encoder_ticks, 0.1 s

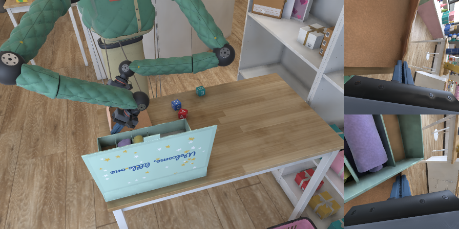R joints 80 37 -121 112 -112 103 93, 577 -259 48, -11 -67 -74, -12 -73 68, 3. L joints 53 18 -111 125 2 -60 127, 366 -225 44, 31 -67 -68, -12 -73 67, 3. Torso joints 835. Base. Camera 1492 -335 962, -67 28 -68, 42 91 -4
2958,2464,676,3323,773,3218,3107,3,2646,2256,791,3471,2068,1371,3497,3,835,0,0,2048

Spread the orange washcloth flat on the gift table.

2953,2441,668,3305,781,3247,3117,1,2625,2279,798,3469,2029,1417,3509,6,835,0,0,2048
